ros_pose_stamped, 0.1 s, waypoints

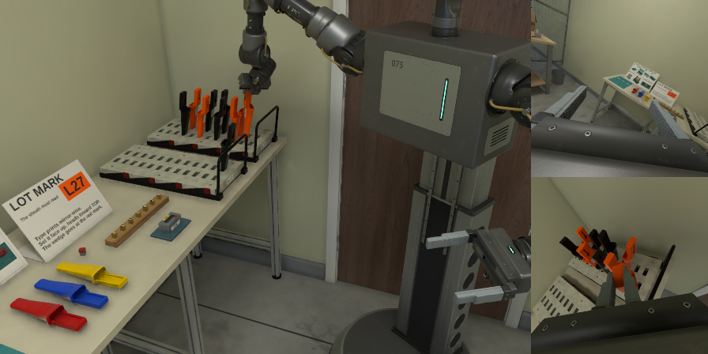R 96 -781 290, -20 -77 -60, -93 35 -14, 14. L 469 337 335, 84 -53 -7, -51 -84 16, 110. Base. Camera 1073 658 871, -51 -71 -49, -80 60 -4
right_pose: {position: {x: 0.0960, y: -0.7805, z: 0.2898}, orientation: {x: 0.484, y: -0.753, z: 0.304, w: 0.327}}
right_gripper: {position: 0.0144}
left_pose: {position: {x: 0.4687, y: 0.3373, z: 0.3354}, orientation: {x: 0.718, y: -0.144, z: 0.637, w: 0.242}}
left_gripper: {position: 0.1100}
base: {forward: 0.0000, left: 0.0000, turn_left: 0.000}

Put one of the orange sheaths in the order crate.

right_pose: {position: {x: 0.1588, y: -0.7497, z: 0.2900}, orientation: {x: 0.679, y: -0.567, z: 0.377, w: 0.273}}
right_gripper: {position: 0.0000}
left_pose: {position: {x: 0.4684, y: 0.3374, z: 0.3361}, orientation: {x: 0.717, y: -0.144, z: 0.637, w: 0.242}}
base: {forward: 0.0000, left: 0.0000, turn_left: -0.001}
